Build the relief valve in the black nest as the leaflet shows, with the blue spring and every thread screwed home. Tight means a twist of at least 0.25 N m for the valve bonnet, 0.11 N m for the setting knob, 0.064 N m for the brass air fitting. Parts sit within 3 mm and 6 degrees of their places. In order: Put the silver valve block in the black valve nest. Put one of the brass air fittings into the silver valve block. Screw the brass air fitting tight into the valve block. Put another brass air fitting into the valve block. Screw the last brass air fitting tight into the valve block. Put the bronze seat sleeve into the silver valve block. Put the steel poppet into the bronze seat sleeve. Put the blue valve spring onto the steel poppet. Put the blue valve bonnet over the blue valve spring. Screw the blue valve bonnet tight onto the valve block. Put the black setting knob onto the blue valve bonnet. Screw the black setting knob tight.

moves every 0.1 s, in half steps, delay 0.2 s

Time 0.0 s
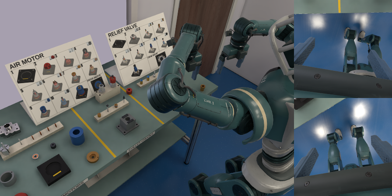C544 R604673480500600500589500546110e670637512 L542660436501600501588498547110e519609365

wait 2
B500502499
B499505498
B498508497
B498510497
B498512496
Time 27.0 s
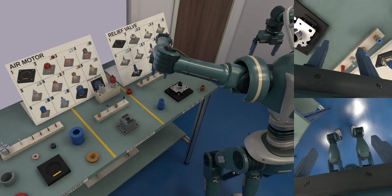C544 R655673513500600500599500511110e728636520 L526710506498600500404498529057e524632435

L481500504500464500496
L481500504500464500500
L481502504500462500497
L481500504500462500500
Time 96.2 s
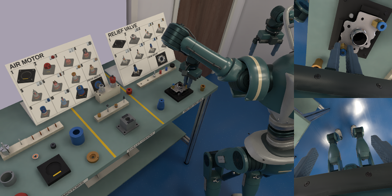C544 R655673513500600500599500511110e728636520 L565720500499600502442498582014e532618452

L502500500500602500500
L502500500500600500500
L502500500500602500500
L502500500500602500500
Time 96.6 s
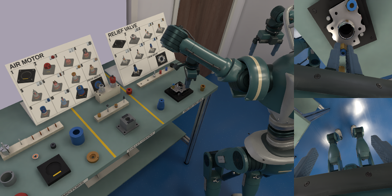C544 R655673513500600500599500511110e728636520 L565721500500600502514498599014e531620451

L502500500500602500500
L502500500500600500500
L502500500500600500500
L502500500500600500500
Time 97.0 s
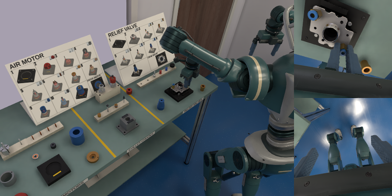C544 R655673513500600500599500511110e728636520 L565721500501600502578498563014e530621451

L500500500500602500500
L500500500500590500500
L500500500500570500500
L500500500500544500500
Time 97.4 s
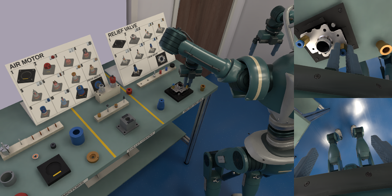C544 R655673513500600500599500511110e728636520 L565721500502600500600498497014e530622450

L500500500500520500500
hold
hold
L500500500502500500514
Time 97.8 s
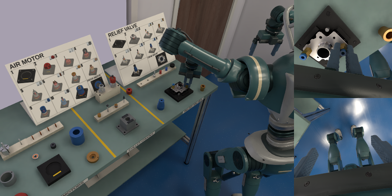C544 R655673513500600500599500511110e728636520 L565721500502600500597498476014e530622450

L500500500502500500506
hold
hold
L500500500500496500500
